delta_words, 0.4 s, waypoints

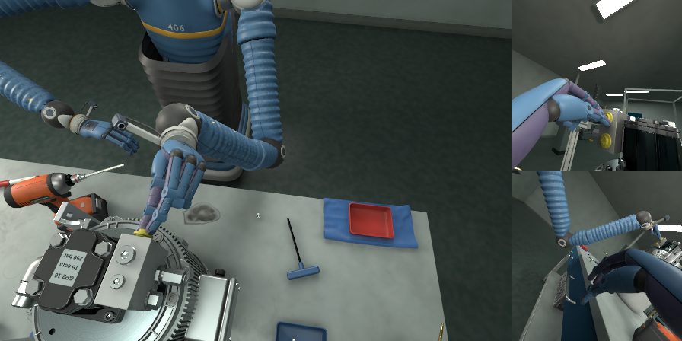R -418 795 505, 58 79 -21, 74 -61 -27, 30, tips 15 19 144, 23 64 142, 6 64 142, -11 65 137. L -141 363 109, -22 4 -97, -64 74 18, 0, tips 15 -30 144, 14 -55 143, 6 -35 77, -9 -36 58. Camera 837, 1 88 47, 100 -1 0

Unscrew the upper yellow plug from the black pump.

R right 0 tipaway 0 close 1t500499500i500500500m500501501r500500500 L left 1 near 1 tipaway 1 tipleft 3t501483499i503517493m501500496r500500500
